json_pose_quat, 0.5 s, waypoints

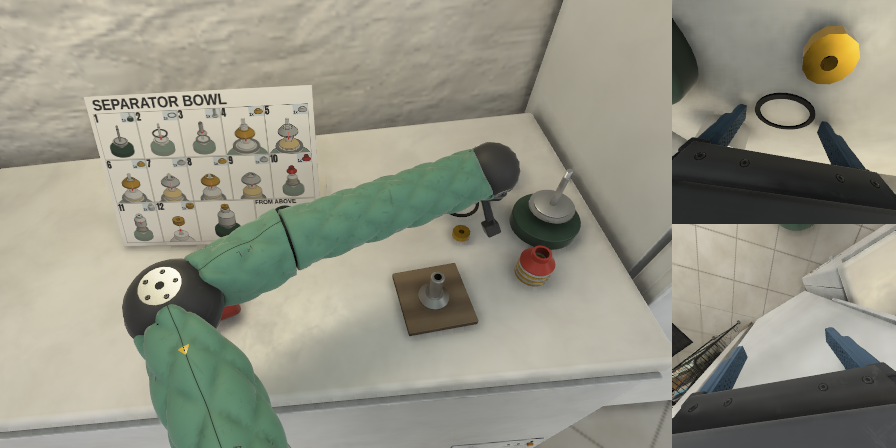R 692 -261 239, 0 0 -100, 0 100 0, 110. L 882 277 15, 49 11 -87, -21 98 0, 100. Camera 285 348 662, 59 21 -78, 24 -97 -8
{"right": {"position": [0.692, -0.261, 0.239], "rotation": [0.001, 0.000, -1.000, 0.001], "gripper": 0.110}, "left": {"position": [0.882, 0.277, 0.015], "rotation": [0.256, -0.101, 0.961, 0.028], "gripper": 0.100}}

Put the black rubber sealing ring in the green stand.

{"right": {"position": [0.692, -0.262, 0.239]}, "left": {"position": [0.882, 0.277, 0.014], "gripper": 0.071}}
